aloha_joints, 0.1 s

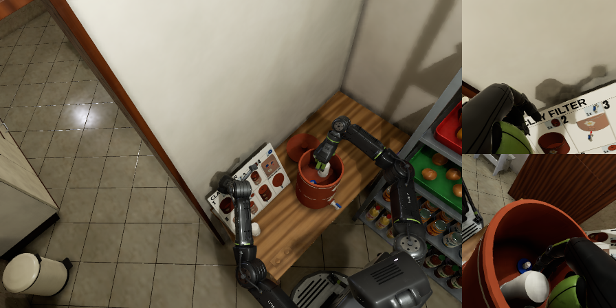R joints 72 55 -59 62 110 -100 -88, 499 -373 280, 0 0 -100, -13 99 0, 40, tips 13 19 124, 23 74 125, 6 74 124, -10 40 63, -21 39 57. L joints 84 3 -56 51 40 -85 52, 681 24 368, -3 -14 -99, -98 -19 6, 30, tips 15 -16 124, 15 -77 125, 7 -44 74, -10 -40 66, -21 -39 59. Torso joints 470. Base. Camera 194 260 1645, 42 -23 -88, -67 -74 -13
[1.471, 0.047, -0.972, 0.898, 0.706, -1.481, 0.904, 0.31, 0.015, -0.016, 0.124, 0.015, -0.077, 0.125, 0.007, -0.044, 0.074, -0.010, -0.040, 0.066, -0.021, -0.039, 0.059, 1.257, 0.955, -1.024, 1.084, 1.923, -1.742, -1.530, 0.42, 0.013, 0.019, 0.124, 0.023, 0.074, 0.125, 0.006, 0.074, 0.124, -0.010, 0.040, 0.063, -0.021, 0.039, 0.057, 0.470, 0.000, 0.000, 0.000]

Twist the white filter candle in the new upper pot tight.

[1.470, 0.052, -0.971, 0.905, 0.707, -1.483, 0.905, 0.31, 0.015, -0.016, 0.124, 0.015, -0.078, 0.125, 0.007, -0.044, 0.074, -0.010, -0.041, 0.065, -0.022, -0.039, 0.059, 1.142, 1.130, -0.969, 1.367, 1.904, -1.408, -1.052, 0.25, 0.017, 0.037, 0.121, 0.023, 0.066, 0.124, 0.006, 0.067, 0.123, -0.010, 0.040, 0.060, -0.020, 0.040, 0.055, 0.470, 0.000, 0.000, 0.000]
